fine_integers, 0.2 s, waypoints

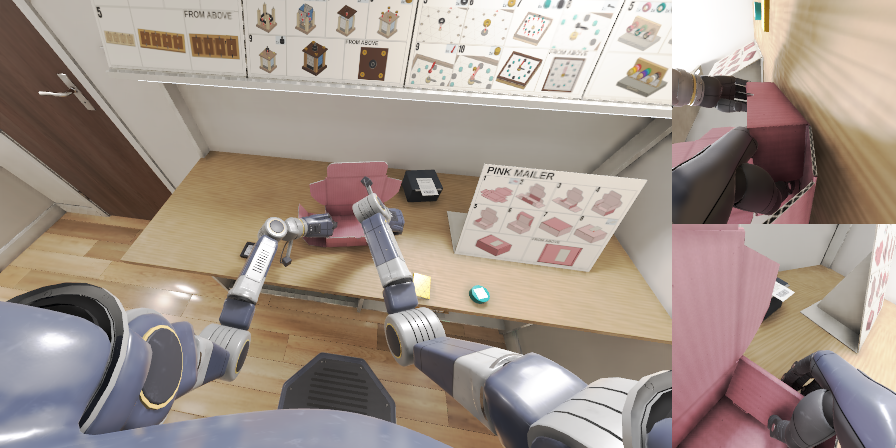R 603 -92 818, 27 16 -95, 35 -93 -6, 28, tips 15 26 124, 21 68 125, 4 70 125, -13 66 122, -28 69 110. L 585 111 803, 76 -6 -64, 3 100 -6, 0, tips 16 -43 122, 24 -55 126, 5 -53 125, -11 -43 56, -22 -42 51. Base. Camera 104 11 1472, 59 8 -81, 14 -99 0
60305,-9159,81787,-29520,-5255,-4491,2800,1501,2569,12363,2056,6786,12484,400,6953,12482,-1269,6623,12181,-2764,6862,10961,58458,11086,80307,-44,22709,-849,0,1557,-4267,12236,2388,-5479,12557,499,-5264,12451,-1052,-4265,5577,-2193,-4199,5106,0,0,0

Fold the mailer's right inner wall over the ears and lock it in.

60392,-9187,81736,-29528,-5245,-4486,3223,1508,2244,12487,2056,6986,12584,400,7053,12582,-1269,7023,12182,-2764,7262,10961,58366,10976,79497,56,22611,-789,0,2112,-7862,10034,1851,-3202,11435,501,-3483,11350,-1074,-4292,5536,-2131,-4129,5124,4,-6,-3
